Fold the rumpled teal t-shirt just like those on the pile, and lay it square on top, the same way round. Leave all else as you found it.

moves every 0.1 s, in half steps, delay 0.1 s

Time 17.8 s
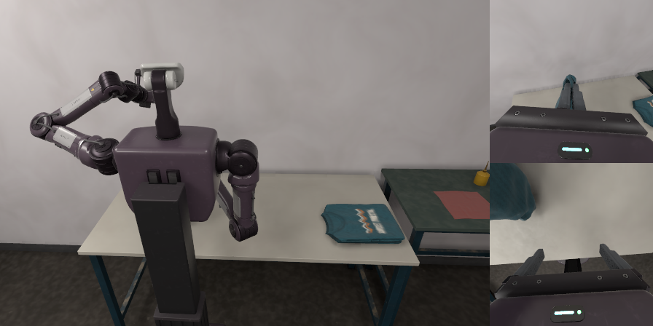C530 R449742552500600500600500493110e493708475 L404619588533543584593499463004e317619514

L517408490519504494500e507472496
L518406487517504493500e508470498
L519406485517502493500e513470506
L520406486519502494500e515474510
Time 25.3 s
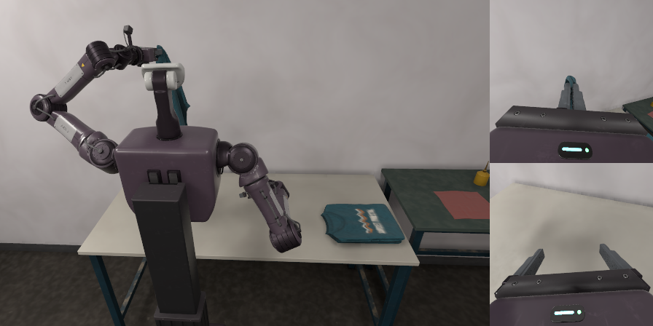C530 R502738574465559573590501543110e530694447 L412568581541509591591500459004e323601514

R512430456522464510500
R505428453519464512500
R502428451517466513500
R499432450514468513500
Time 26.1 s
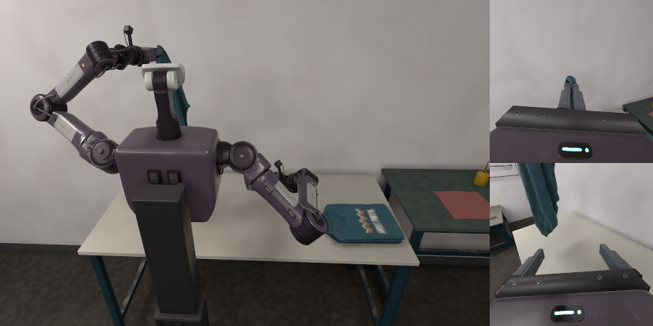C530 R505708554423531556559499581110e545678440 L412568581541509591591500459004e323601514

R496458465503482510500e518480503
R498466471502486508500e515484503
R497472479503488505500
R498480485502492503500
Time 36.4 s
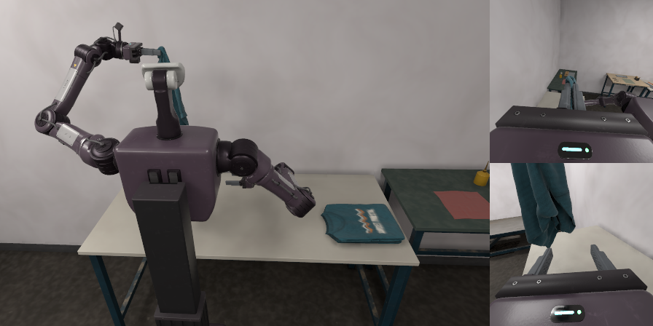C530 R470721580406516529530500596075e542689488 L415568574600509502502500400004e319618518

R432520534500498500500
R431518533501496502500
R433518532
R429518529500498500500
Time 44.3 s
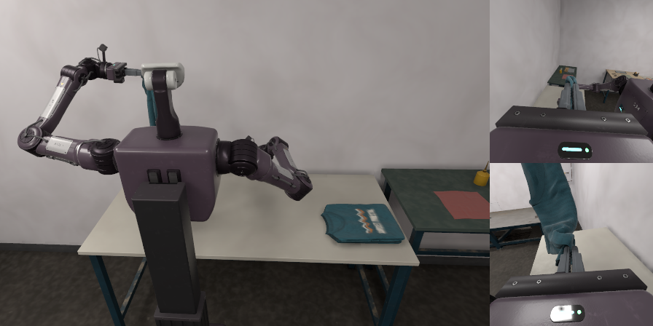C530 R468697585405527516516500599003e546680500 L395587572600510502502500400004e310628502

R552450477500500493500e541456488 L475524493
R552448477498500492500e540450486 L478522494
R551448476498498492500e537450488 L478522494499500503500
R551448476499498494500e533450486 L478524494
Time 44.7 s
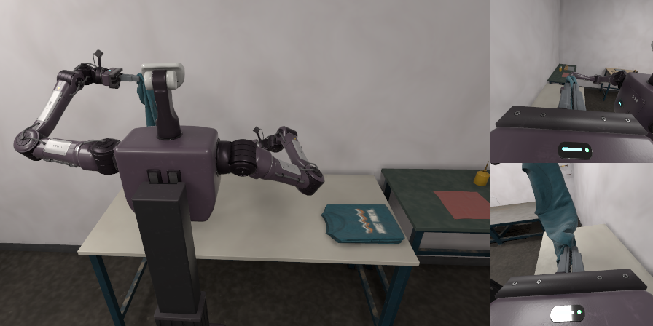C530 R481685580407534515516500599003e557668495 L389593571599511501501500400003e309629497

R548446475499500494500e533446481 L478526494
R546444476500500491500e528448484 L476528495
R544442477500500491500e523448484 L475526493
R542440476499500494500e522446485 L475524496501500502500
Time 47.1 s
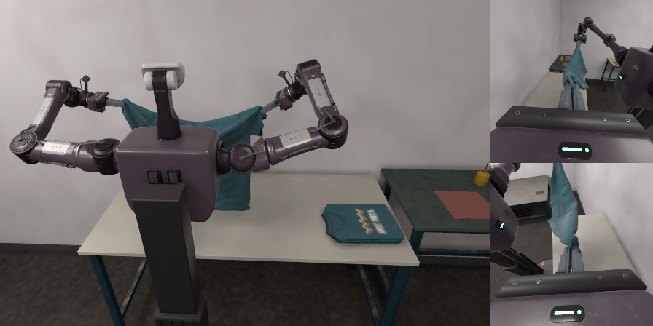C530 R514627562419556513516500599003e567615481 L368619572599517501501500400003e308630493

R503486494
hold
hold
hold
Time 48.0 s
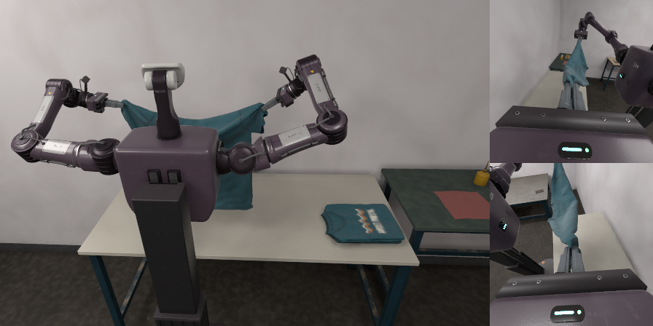C530 R514624561419557513516500599003e566610480 L368620572598518501501500400003e309629495

hold
L503500498
hold
hold
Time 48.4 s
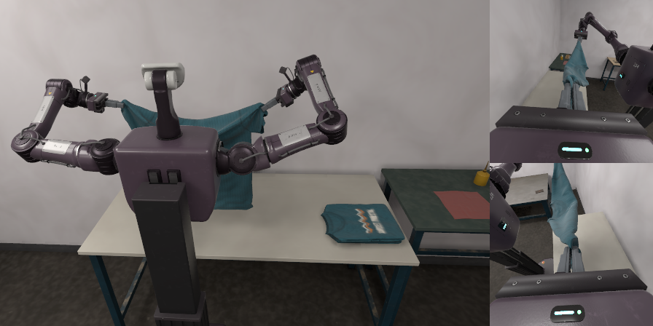C530 R514624561419557513516500599003e566610480 L368620572598518501501500400003e309629495

hold
hold
hold
hold
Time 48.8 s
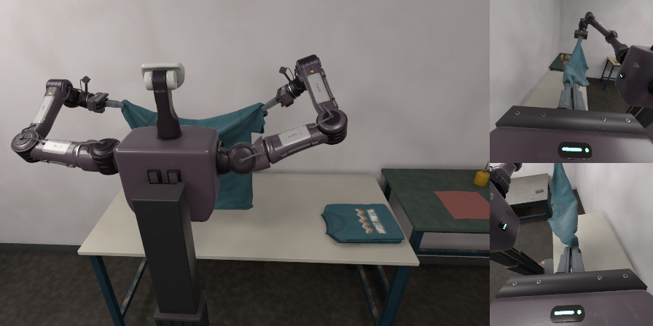C530 R514624561419557513516500599003e566610480 L368620572598518501501500400003e309629495

hold
hold
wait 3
R492498498 L494502501500494500500
R481498499 L484502509500488500500
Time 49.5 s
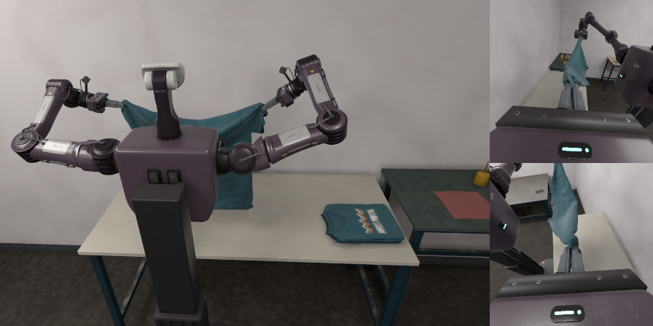C530 R514624561419557513516500599003e566610480 L368620572598518502502500400003e308629493

R469500499500502500500 L471502514499482503500
R459500501 L462502517498476504500
R455500498500502500500 L458504519498474504500
R455498498 L456504520499474503500
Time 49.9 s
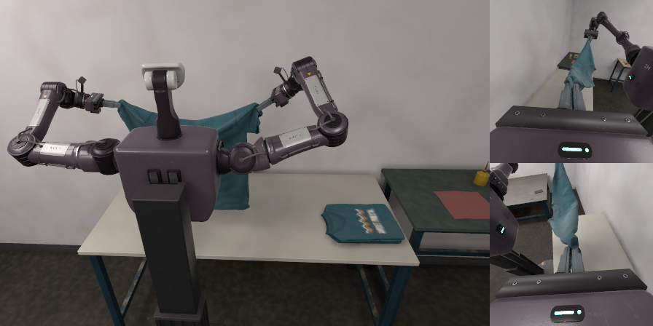C530 R508624562419558514516500599003e566613480 L362621576597520514515499401003e308630489

R456498500501502502500 L456504520500474504500
R456500500 L459502521499474505500
R458498499500502500500 L459502521498472504500
R456496500500502500500 L458502519498472504500
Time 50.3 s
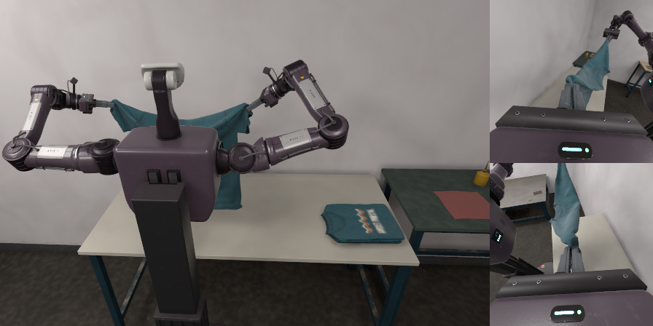C530 R497625562419558514518500598003e567615480 L353622581592523532534499406003e307631484

R453498499501502502500 L455502519498474504500
R453500499 L455502519500474504500
R453500499501502502500 L456504520500472504500
R453500499500502500500 L456504520498472504500
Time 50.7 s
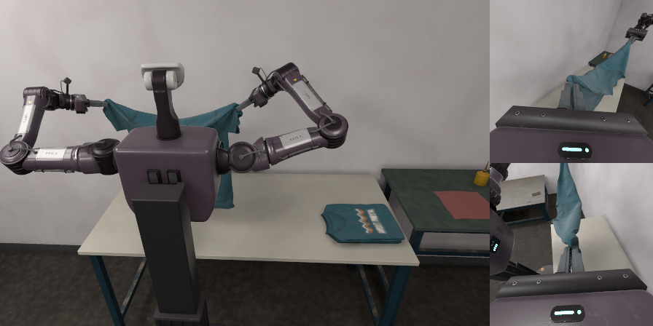C530 R487624563420558516519500598003e567615482 L343623586583526550552499414003e307632479

R453500499500502500500 L454502520498474504500
R452500500 L453502518499474505500
R452500500501504502500 L453504518498474504500e500508500
R452500497 L454504520495474503500
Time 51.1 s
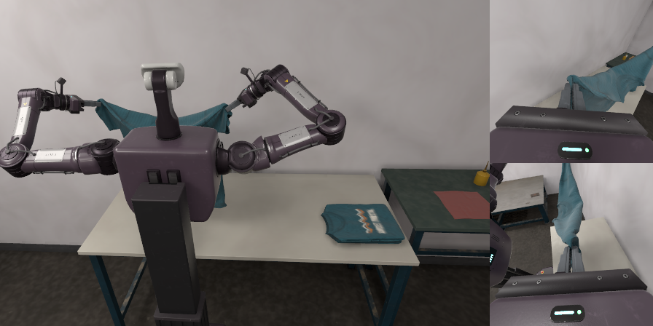C530 R476625564420558516520500598003e566613485 L332625591570530565568499427003e307633476

R453502495500504500500 L454502520495474503500
R453504490500504500500 L454504520493474504500
R450506489501504502500e492484514 L454502520493474504500
R450504489501504502500 L452502521493474504500
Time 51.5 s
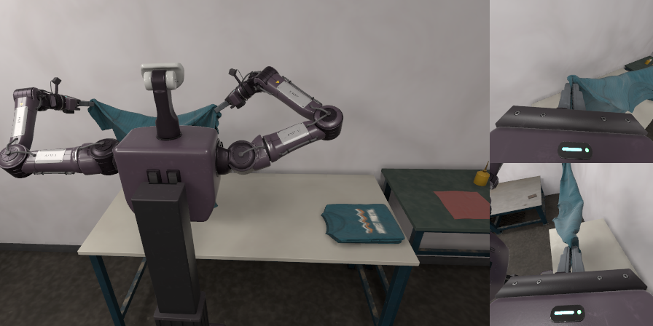C530 R464626563421558519523500597003e564610489 L321626596556534575581498441003e307633477

R449502488500506500500 L451504519493474504500
R447504489500506500500 L449504520493472504500
R446506487501504502500 L451502519493472504500
R448508481501504502500 L453502518493474504500
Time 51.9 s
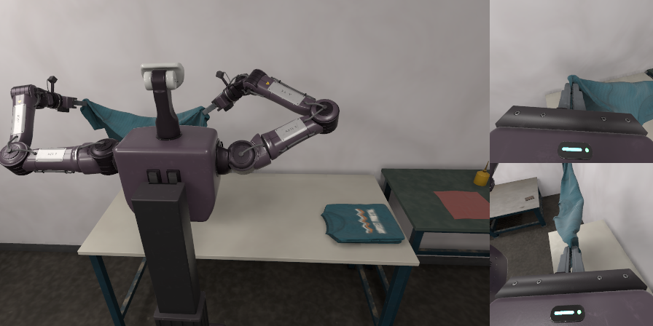C530 R452627562422558522527500596003e562606493 L310627601539540583591498458003e307632480

R450506480501504502500e481478523 L453504515493474504500
R451506482500504500500e477472525 L453504515493474504500
R449506483500504500500e475472528 L452504513493474504500
R448508486501504502500e472476532 L451506512495474503500
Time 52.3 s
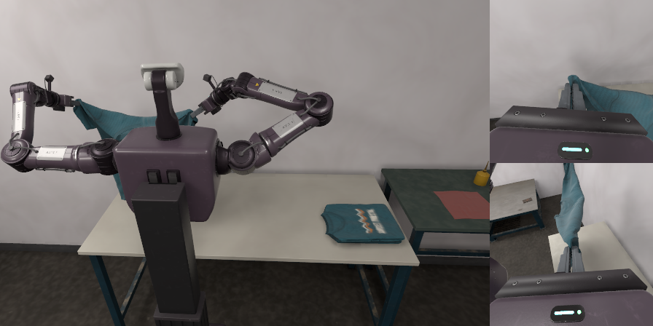C530 R440629559422558524530500595003e558601498 L299629606522546586597498477003e307631483

R451506487501504502500e469476531 L457504509494474501500
R454504487500504500500 L457504506494474501500
R454504487500504500500 L458502503496474500500
R455504486501504502500 L460502502496474500500
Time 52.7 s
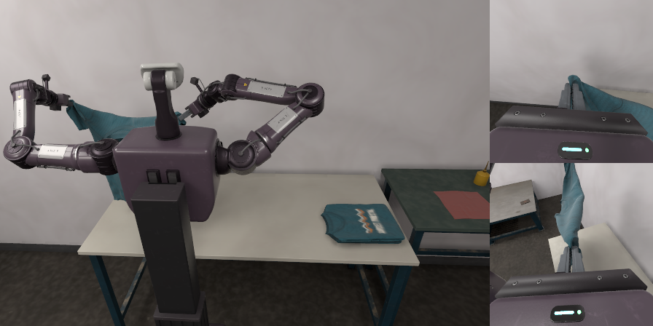C530 R426631556423558527533500594003e549594506 L287631609502551586600499499003e307630488

R456502488501504502500 L460504502495472499500
R457504490e459474526 L462504501495472499500
R457504490500504500500 L462504501496474500500
R458504487 L462504499496474500500
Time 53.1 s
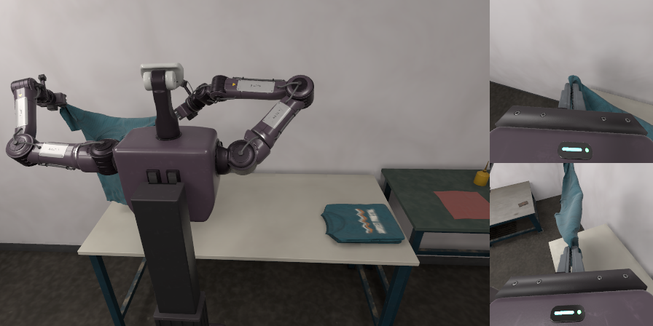C530 R417632555423558529535500594003e543590510 L279632610487554583599498516003e308630490

R459504484 L465504499495474499500
R459502484501504502500 L465504499495474499500
R460502486 L465504499496474500500
R461502488500504500500e453480518 L466504497496472500500
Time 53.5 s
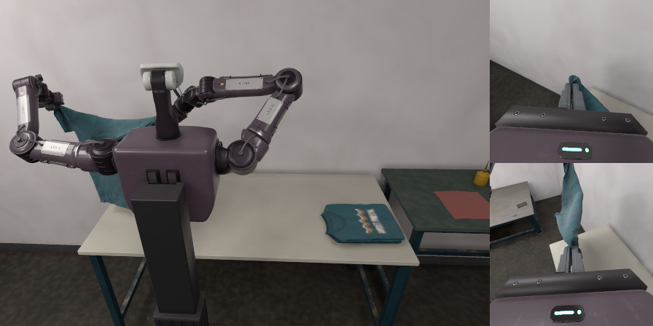C530 R407633553424558531537500593003e534586515 L270634611472557577594498535003e309629495

R461502488e451480514 L466502497495472499500
R461504488501502502500e452484516 L468502496495474499500
R468504488501502502500 L476502495497480499500
R479502491 L486500496498486501500
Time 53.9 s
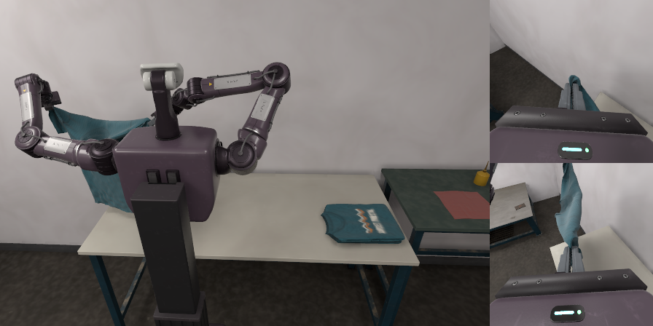C530 R397634551425558532539500592003e524582519 L261635611458561568585499553003e310627501

R492500493500502500500 L494498494498492501500
L502494496500496500500
hold
hold
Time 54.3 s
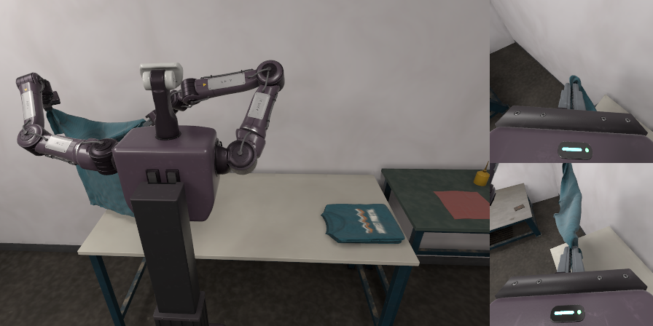C530 R394635550425558533541500591003e521581520 L259636611454562564581499559003e311626503

hold
hold
hold
L502498496
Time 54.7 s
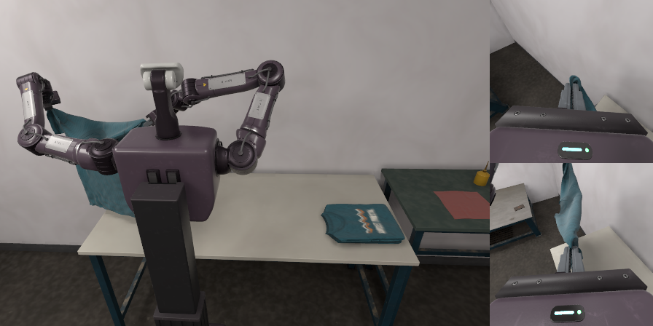C530 R394635550425558533540500591003e521581520 L259635611454562564581499559003e311626503

hold
hold
hold
hold
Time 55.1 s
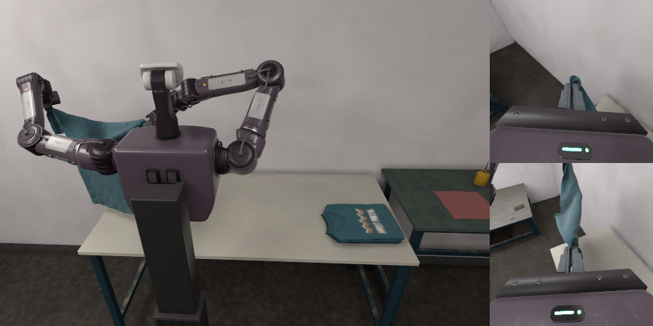C530 R394635550425558533540500591003e521581520 L259636611454562564581499559003e311626503

hold
hold
hold
hold
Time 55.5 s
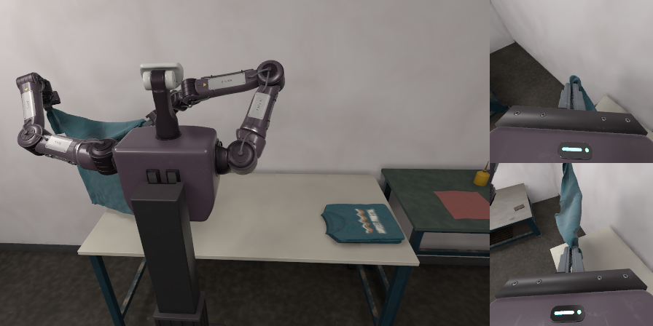C530 R394635550425558533540500591003e521581520 L259636611454562564581499559003e311626503

hold
hold
hold
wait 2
B498502498
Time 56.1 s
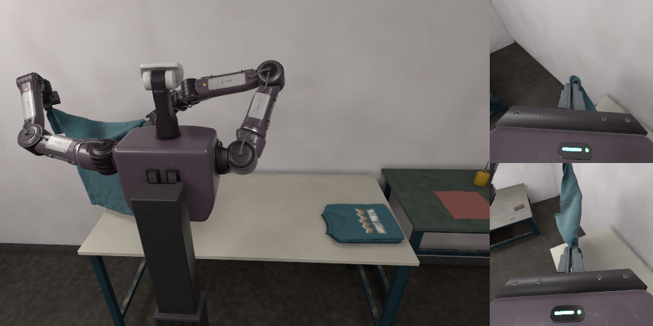C530 R394635550425558533540500591003e521581520 L259636611454562564581499559003e311626503

B495506495
B493510492
B491513489
B488516486
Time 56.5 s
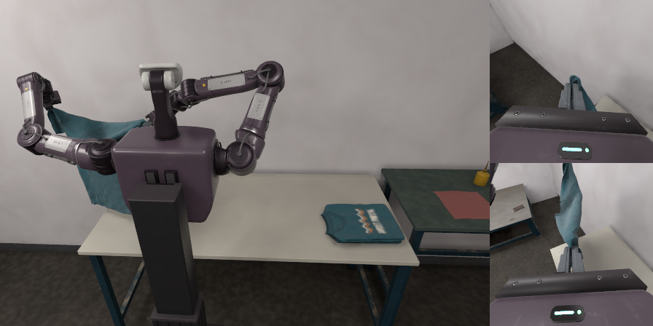C530 R393635549426558534542500591003e519581517 L259635612455562564582499558003e309626503

B485519484
B483522481
B481526478
B478529476
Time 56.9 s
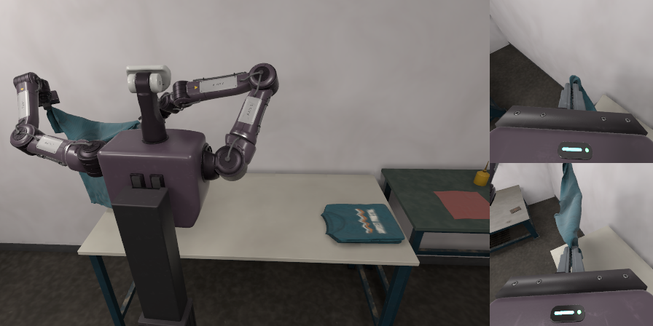C530 R388635545428558538547500588003e511581504 L258636615459562567585499553003e300626504

B476531474
B475534471
B473537468
B471540467
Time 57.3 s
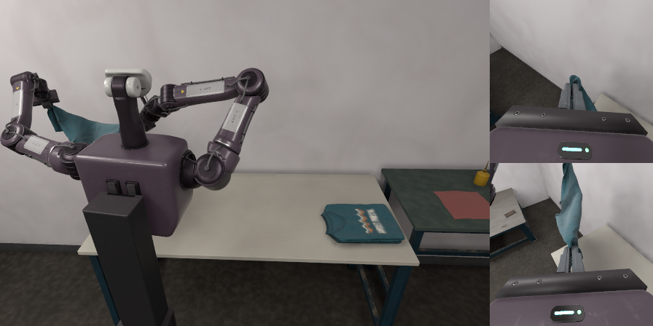C530 R380635539431558544554500584003e498581487 L256635620464562570589499546003e289626506

B469543465
B467545462
B466546461
B465549459
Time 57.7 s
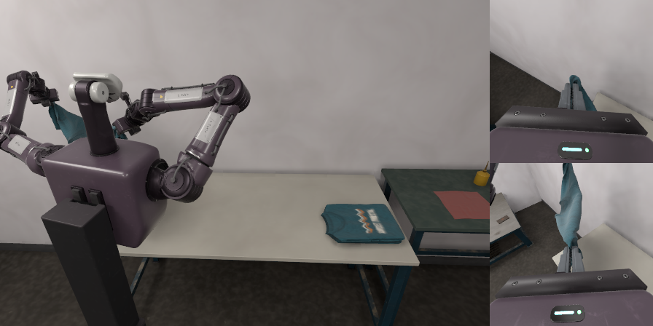C530 R371635534436558551562500578003e485581473 L255636627471562573593499537003e278626509

B464550458
B462552456
B462554455
B461555454
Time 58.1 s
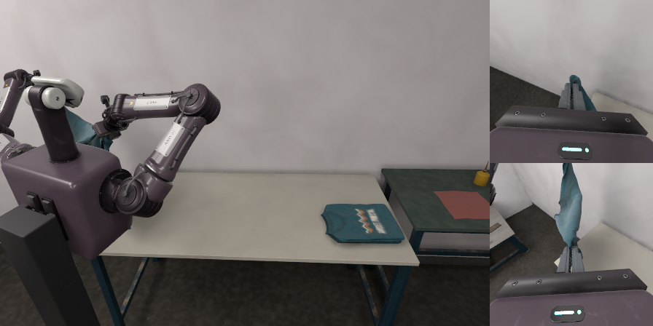C530 R356635527444558560573500568003e457581447 L255635636482562577597499523003e259626517

B460555454
B460556453
B460557452
B459558452
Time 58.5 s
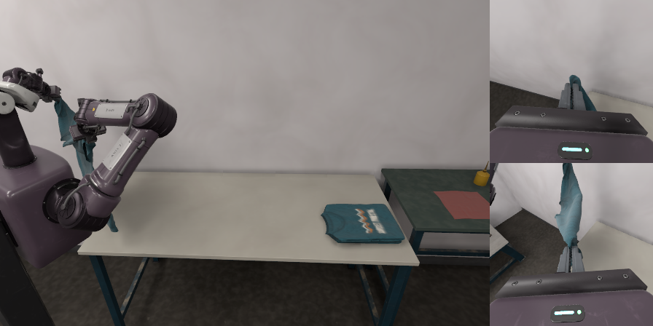C530 R340635523454558567582500557003e429581429 L256635645494562579600499509003e243626527

B458558452
B458558452
B459558452
B460557452
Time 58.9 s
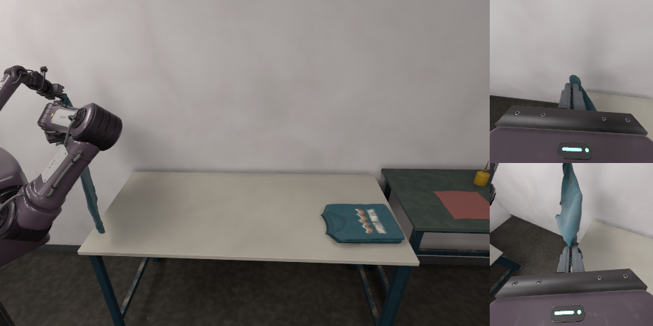C530 R323635521464558573590500544003e397581415 L259636654505562579600499494003e227626540

B460556453
B460555454
B461555454
B462553455
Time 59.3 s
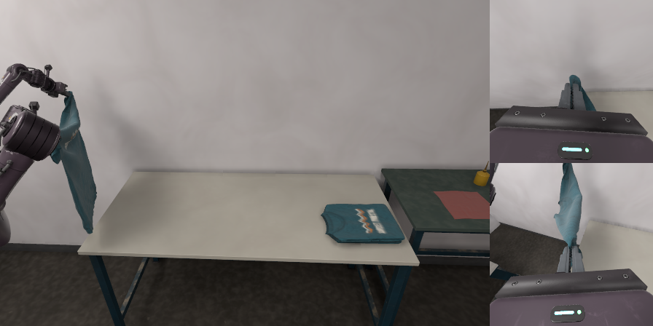C530 R309635521474558577595500532003e373581408 L262636662515562577598499481003e218626550

B463551457
B464550458
B465549460
B466547461
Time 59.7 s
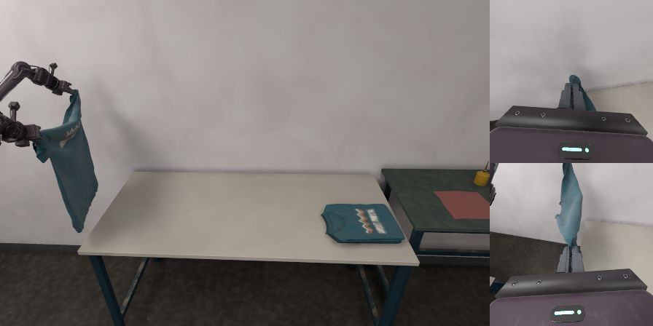C530 R294635524484558580598500519003e342581403 L266636669526562574595499468003e208626565

B468544463
B470541465
B471539467
B473536469
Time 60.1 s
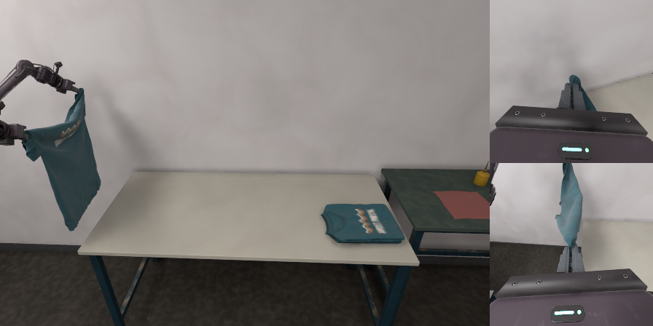C530 R280635528495558581600500507003e309581402 L271636676535562571590499456003e199626581

B475534471
B477531474
B479528477
B482525479
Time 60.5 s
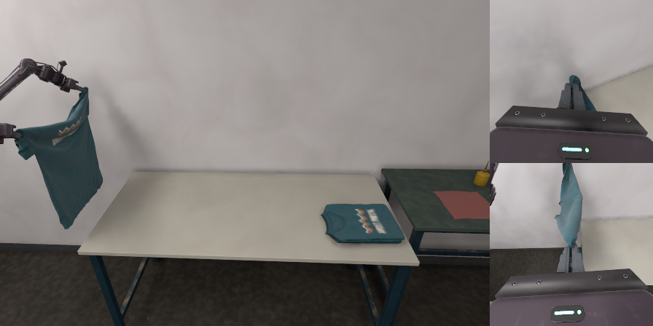C530 R272635531501558582600500499003e294581403 L275636679540562568586499449003e196626589

B484521481
B486518484
B488515487
R499498494 B491512490
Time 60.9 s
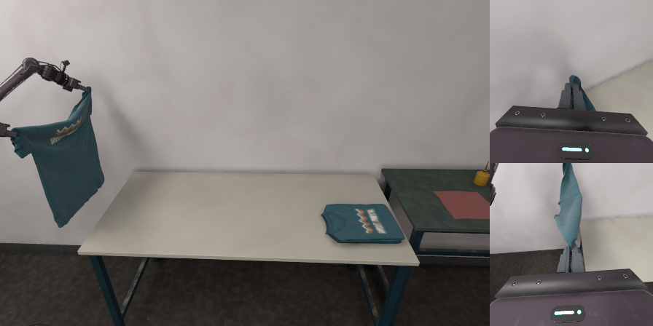C530 R266635534506558581600500493003e281581404 L278636682544562565583499444003e194626596

B494508493
B496505496
hold
hold
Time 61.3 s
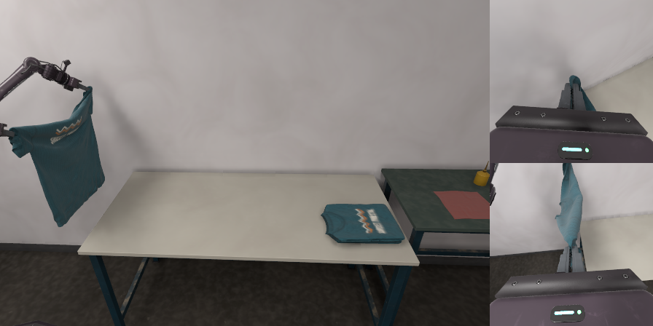C530 R264635535508558581600500491003e276581405 L279636683546562564582499442003e193626599

hold
hold
hold
hold
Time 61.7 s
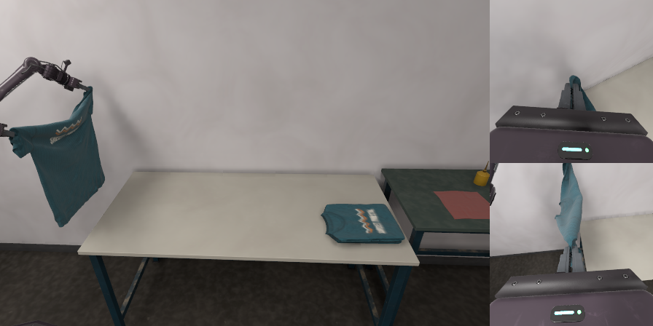C530 R264635535508558581600500491003e276581406 L279635682546562564582499442003e193626599

hold
hold
hold
hold
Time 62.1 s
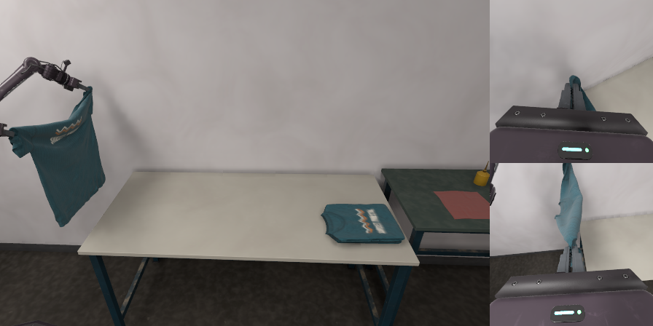C530 R264635535508558581600500491003e276581406 L279636683546562564582499442003e193626599

hold
hold
hold
hold
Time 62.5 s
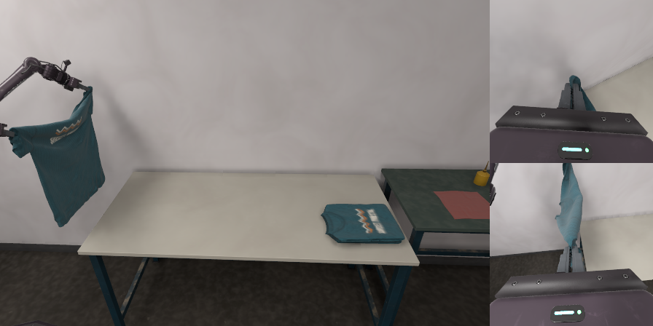C530 R264635535508558581600500491003e276581406 L279636682546562564582499442003e193626599

hold
hold
hold
hold
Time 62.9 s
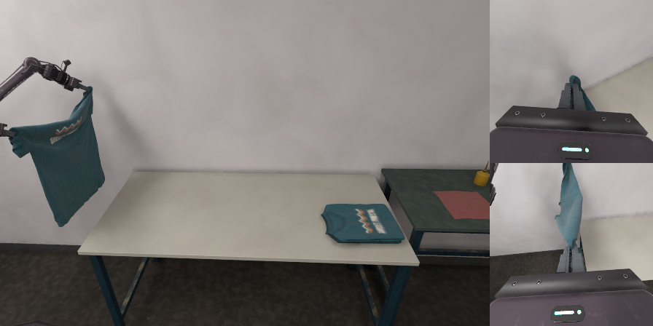C530 R264635535508558581600500491003e276581406 L279636683546562564582499442003e193626599

hold
R499518498497500499500 L496516498500500500500
R497540499496500500500 L497538499498498501500
R498564501492500502500 L497562502497498502500
R500580500489500501500e514512540 L495578503497498502500
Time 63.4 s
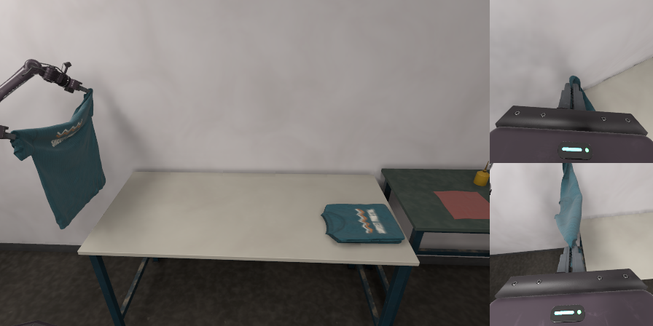C530 R264639535507559580600500491003e277582408 L279640683545562564582499443003e192627599

R498588501488500500500e512512546 L495584503497498502500
R496588500488500500500e515518551 L495582503497498502500
R497586499487500501500e517524550 L494582501497498502500
R501584497487500501500e516526548 L496582498497498502500
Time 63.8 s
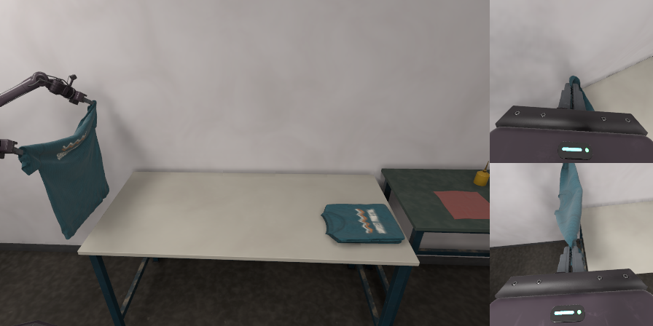C530 R264658537507566575600500491003e280585417 L278658685542565563583499445003e188631599

R501586497488500500500e514528549 L495584499497496502500
R499586498489500501500e515530551 L494586501497496502500
R499586498489500501500e513534550 L493586504498498504500
R499584498487500501500e511536551 L493584504497498502500
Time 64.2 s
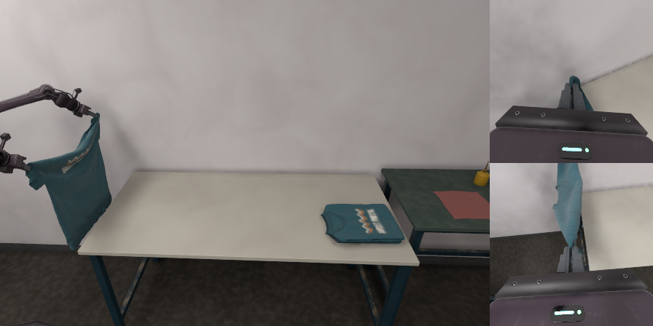C530 R264678537506573568600500492003e284591427 L277678685539568562585499447003e187633599

R499586498487498501500e509540552 L495584503495498503500
R499586498488498500500e506540552 L496582500495498503500
R499586498489500501500e504544551 L495582499498496504500
R497584499489500501500e503548549 L495582499498496504500
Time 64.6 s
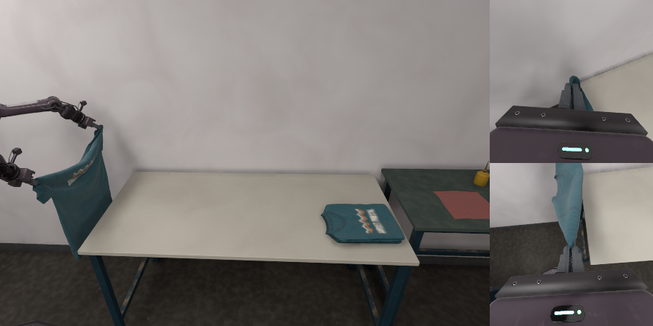C530 R265698538505580560600500493003e286599438 L277697687537571560586499448003e191636599

R497584499488500500500e499550551 L495582499497498502500
R498580501488500500500e503560542 L495580499497498502500
R499564498489500501500e509564525 L497564499498498501500
R501544495494500501500e512558509 L499542498498498501500
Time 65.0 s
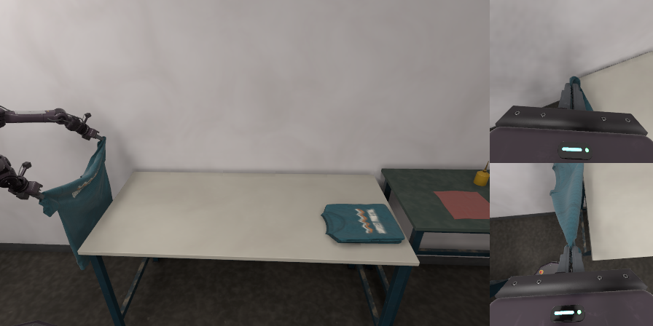C530 R265717539504585553600500493003e286610447 L276716688534573559587500450003e198641599

R501520495497500499500e508536502 L497518495
R499504494e500512504
hold
hold
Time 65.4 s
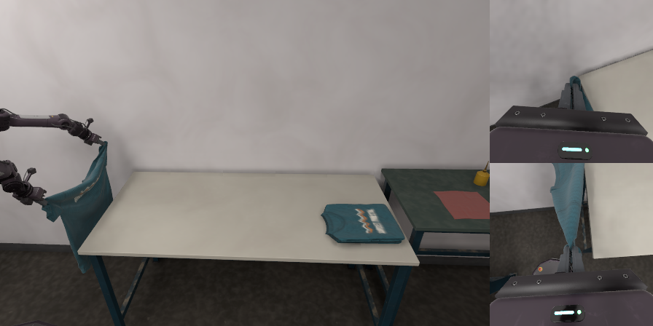C530 R265723538503587550600500494003e288618448 L276723688533574559587500451003e201644598

hold
L501498497
R501498497
hold
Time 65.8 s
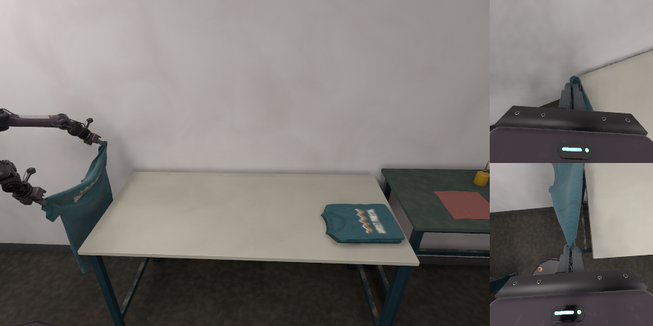C530 R265723539503587550600500494003e288617448 L276723688533574558587500451003e201644598

hold
hold
hold
hold
